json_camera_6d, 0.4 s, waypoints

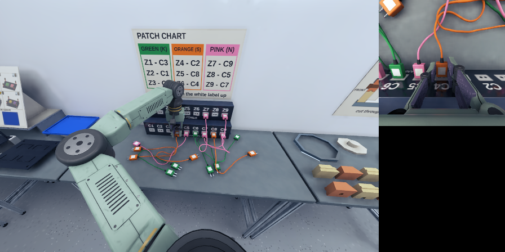R -68 38 686, 0 79 61, -100 -5 6, 24. Base. Camera 1359, 0 -78 -62
{"arm": {"position": [-0.068, 0.038, 0.686], "rotation": [-0.082, 0.613, -0.786, -0.997, -0.052, 0.063], "gripper": 0.024}, "base": [0.000, 0.000, 0.000]}

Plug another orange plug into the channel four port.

{"arm": {"position": [-0.067, 0.032, 0.697], "rotation": [-0.080, 0.622, -0.779, -0.997, -0.051, 0.062], "gripper": 0.000}, "base": [0.000, 0.000, 0.000]}
